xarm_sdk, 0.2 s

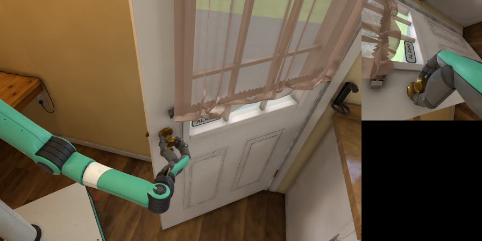R 678 -308 1058, 14 99 0, 85 -12 -52, 46, tips 23 24 153, 31 91 154, 5 91 154. Camera 419 -849 1807, 34 60 -72, 87 -49 1
arm.set_servo_cartesian([678.1, -307.8, 1058.0, -89.8, -59.0, -8.1])
arm.set_gripper_position(331)
arm.move_thumb(23.4, 24.2, 153.2)
arm.move_index(30.8, 90.7, 154.5)
arm.move_middle(4.8, 91.2, 154.5)

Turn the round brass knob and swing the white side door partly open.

arm.set_servo_cartesian([678.8, -312.8, 1056.8, -89.8, -59.8, -8.1])
arm.set_gripper_position(386)
arm.move_thumb(22.4, 18.2, 153.2)
arm.move_index(30.8, 96.7, 154.4)
arm.move_middle(4.8, 96.2, 154.5)
